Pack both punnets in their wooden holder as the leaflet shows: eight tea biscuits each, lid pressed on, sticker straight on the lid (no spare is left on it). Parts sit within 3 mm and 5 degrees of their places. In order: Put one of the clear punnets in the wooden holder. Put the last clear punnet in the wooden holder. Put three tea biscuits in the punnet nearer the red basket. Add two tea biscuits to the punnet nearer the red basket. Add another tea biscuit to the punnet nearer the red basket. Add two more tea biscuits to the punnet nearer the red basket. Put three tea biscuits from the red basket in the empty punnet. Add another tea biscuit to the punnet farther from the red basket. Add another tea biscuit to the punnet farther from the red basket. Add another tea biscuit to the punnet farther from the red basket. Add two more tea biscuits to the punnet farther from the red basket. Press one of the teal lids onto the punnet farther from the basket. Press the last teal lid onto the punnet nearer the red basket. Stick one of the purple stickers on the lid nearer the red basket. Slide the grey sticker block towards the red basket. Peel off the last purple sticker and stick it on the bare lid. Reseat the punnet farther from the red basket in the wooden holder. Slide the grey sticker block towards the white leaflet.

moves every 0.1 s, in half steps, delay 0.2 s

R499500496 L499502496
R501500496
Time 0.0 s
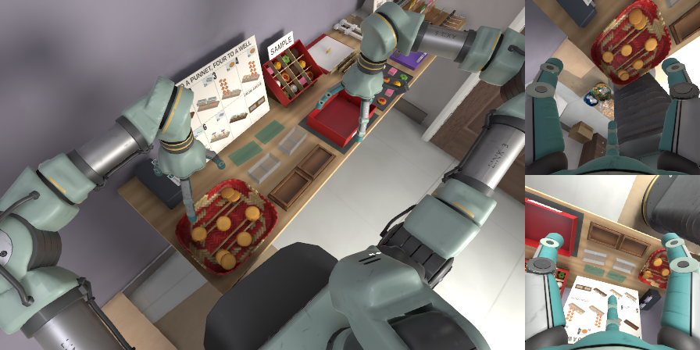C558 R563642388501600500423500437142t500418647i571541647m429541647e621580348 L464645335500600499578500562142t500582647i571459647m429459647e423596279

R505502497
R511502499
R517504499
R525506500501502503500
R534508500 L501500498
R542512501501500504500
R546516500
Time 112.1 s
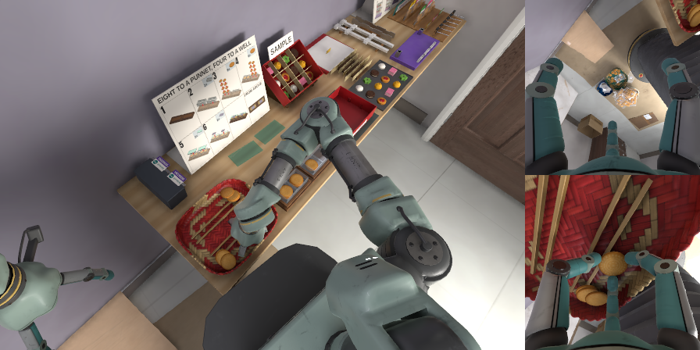C558 R495714328490599510575514435040t500472646i525515646m477514646e542635374 L416646272500600499578500562142t500582647i571459647m429459647e399603206

R504496499
R504494499
R503494497
R503494497i495497498m505497498
R503492499
R503488499
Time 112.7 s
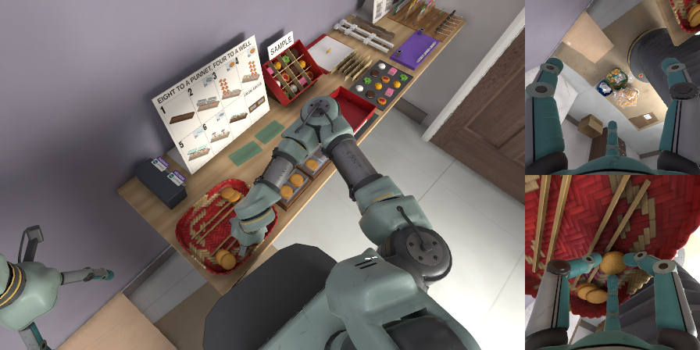C558 R495713327490599510575514435035t500474646i523513645m479512646e542635374 L416646272500600499578500562142t500582647i571459647m429459647e399603206

R504484499
R505484497
R505486497
hold
hold
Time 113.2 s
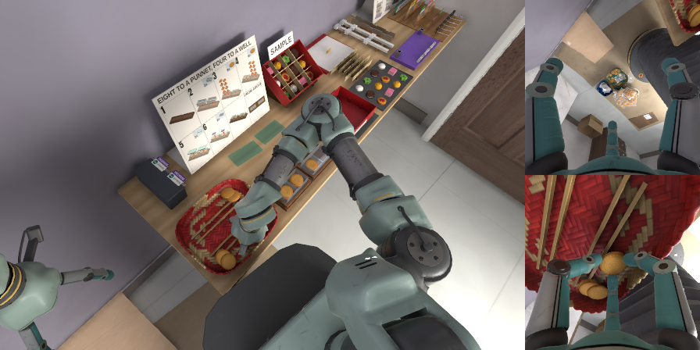C558 R496710327490599510575514435035t500474646i523514645m479513646e542633375 L416646272500600499578500562142t500582647i571459647m429459647e399603206

hold
hold
R502498501
R504494501
R504488501
R506482502498500499500
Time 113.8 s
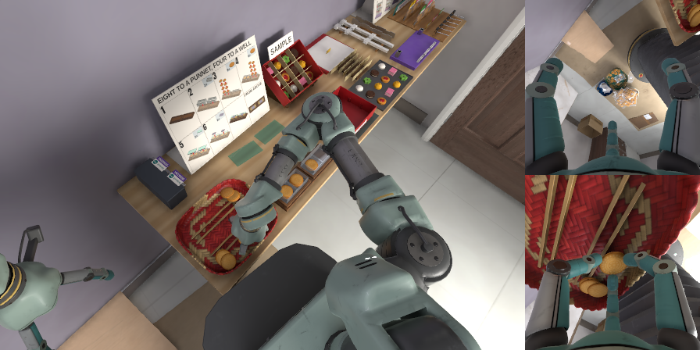C558 R496709327490599510575514435035t500474646i523514645m479513646e542632375 L416646272500600499578500562142t500582647i571459647m429459647e399603206

R506478502
R508476502499500497500
R509476505499500497500
R510478507
R513482512498500499500
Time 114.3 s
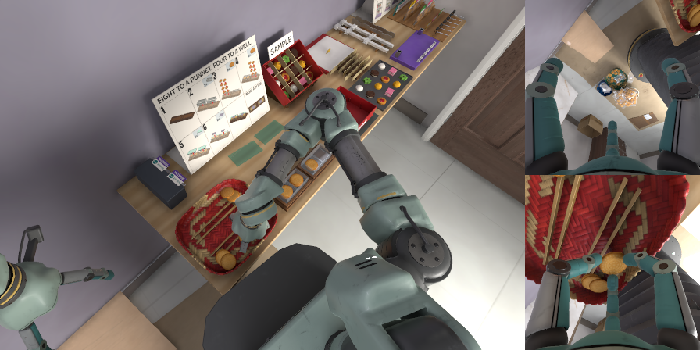C558 R496705328491599509575513435035t500474646i523514645m479513646e544629375 L416646272500600499578500562142t500582647i571459647m429459647e399603206

R516486516497500497500
R520490523
R524494529497500497500
R531498535497500497500
R537502541497500497500
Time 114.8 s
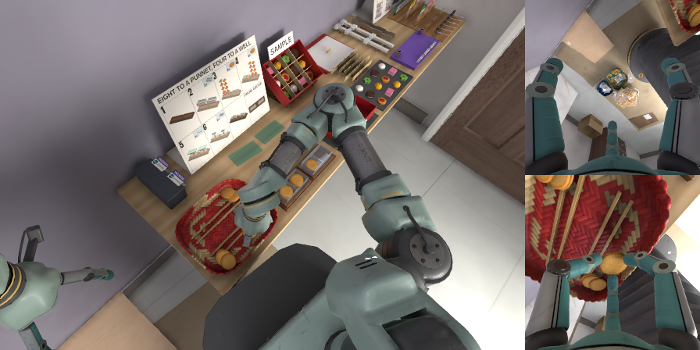C558 R499701331492599508575511435035t500474646i523514645m479513646e548626376 L416646272500600499578500562142t500582647i571459647m429459647e399603206

R545502548496500494500
R547502555e575484507
R551502558496500494500e580482507
R552502561496500494500
R552502561496500494500
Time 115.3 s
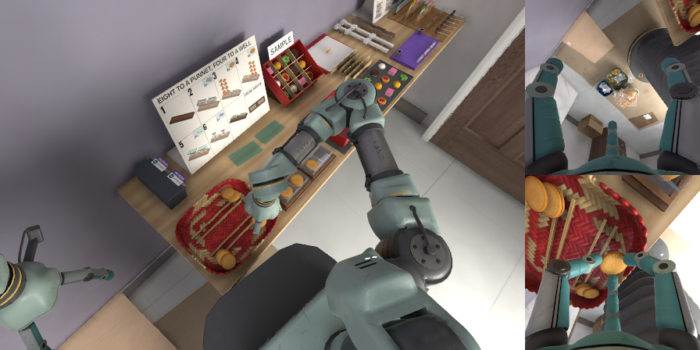C558 R507701341495600505576507435035t500474646i523514645m479513646e564624379 L416646272500600499578500562142t500582647i571459647m429459647e399604206

R554504561496500494500
R553504563496500494500
R553502563496500494500
R551502563496500494500
R552502561496500494500
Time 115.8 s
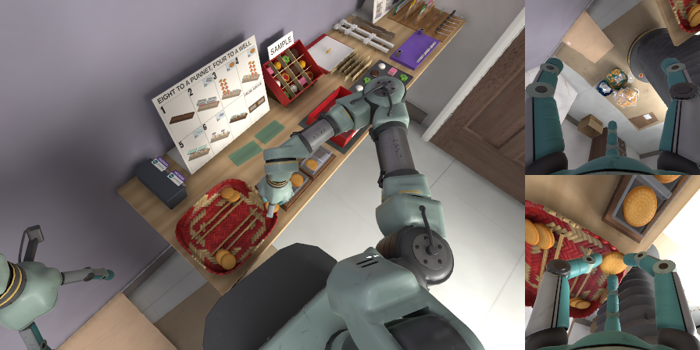C558 R516701352499600502576502435035t500474646i523514645m479513646e576623379 L416646272500600499578500562142t500582647i571459647m429459647e398603206

R552504561496500494500
R552502561496500494500
R552502561496500494500
R552500561496500494500
R552502561496500494500
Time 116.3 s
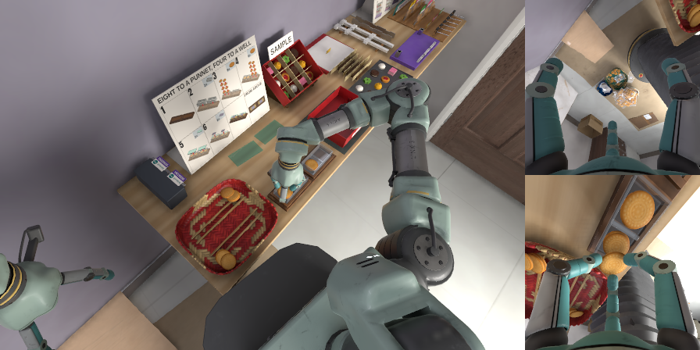C558 R526702364503600498576497435035t500474646i523514645m479513646e589622377 L416646272500600499578500562142t500582647i571459647m429459647e398603206

R552502561496500494500
R552502561497500495500
R552500561497500495500
R554502561496500494500
R554502561496500494500
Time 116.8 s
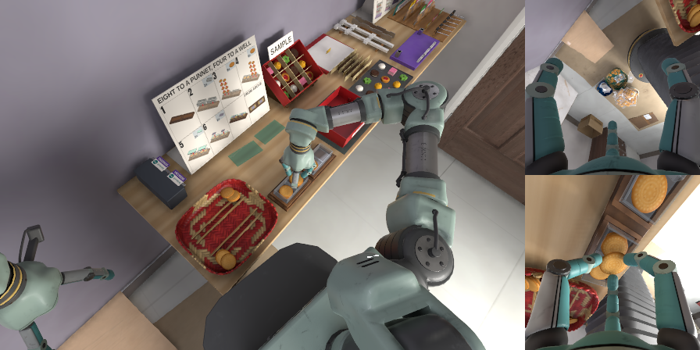C558 R536702376506600495576492435035t500474646i523514645m479513646e598621374 L416646272500600499578500562142t500582647i571459647m429459647e398603206

R551502558496500494500e513490494
R547500555497500495500
R541500549497500495500
R537500541497500495500
R529502534
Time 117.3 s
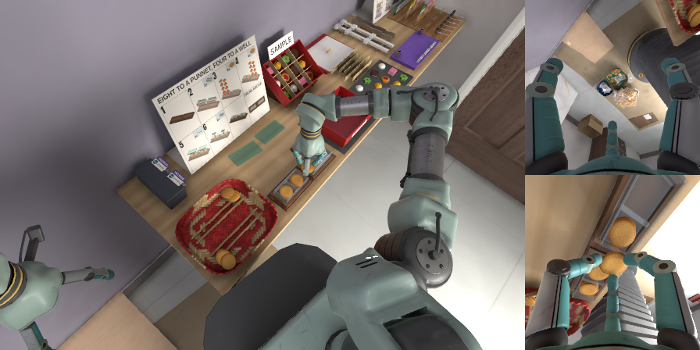C558 R547702389510599492575487436035t500474646i523514645m479513646e604620372 L416646272500600499578500562142t500582647i571459647m429459647e399604206

R525504527499500497500
R517508520499500497500
R515512513
R508514507
R505512504
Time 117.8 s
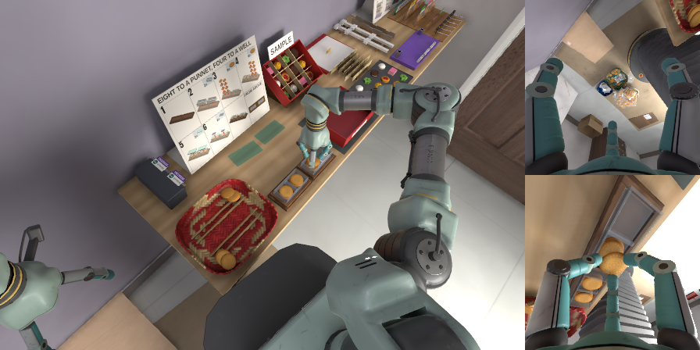C558 R551702394512599490575484436035t500474646i523514645m479513646e604620372 L416646272500600499578500562142t500582647i571459647m429459647e399604206

R502510501
hold
hold
hold
hold
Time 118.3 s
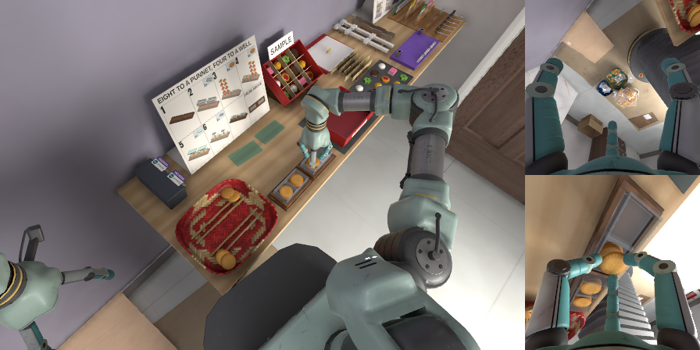C558 R552704395513599490575484436035t500474646i523514645m479513646e604621372 L416646272500600499578500562142t500582647i571459647m429459647e399604206

hold
hold
R501500498
hold
hold
R498500499
R496498501
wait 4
Ri497498499m503498499
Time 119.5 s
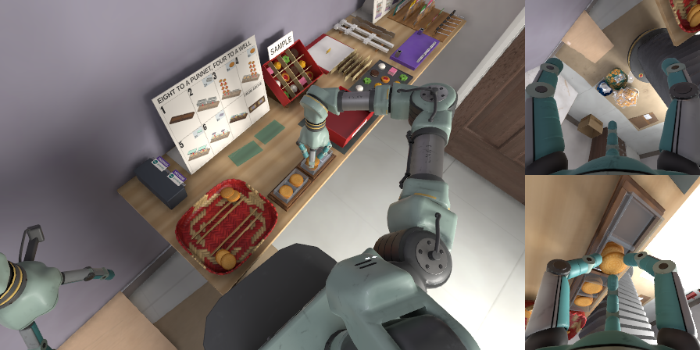C558 R551703396513599490575484436035t500474646i523514645m479513646e603621373 L416646272500600499578500562142t500582647i571459647m429459647e399604206

Rt500499500i501500500m498501500
Rt500493501i506503501m493504501
Rt500491501i508504501m491505501
Rm492504501
hold
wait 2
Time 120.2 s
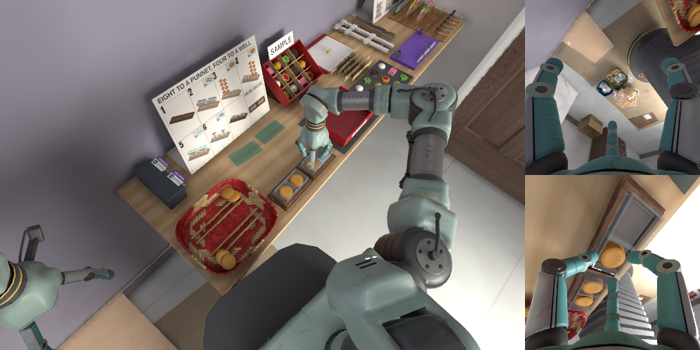C558 R551703396513599490575484436052t500466647i530517646m471517647e603621373 L416646272500600499578500562142t500582647i571459647m429459647e399604206

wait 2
R501494498
R499486497
R490478493
R477474486
R455480475
R435488467
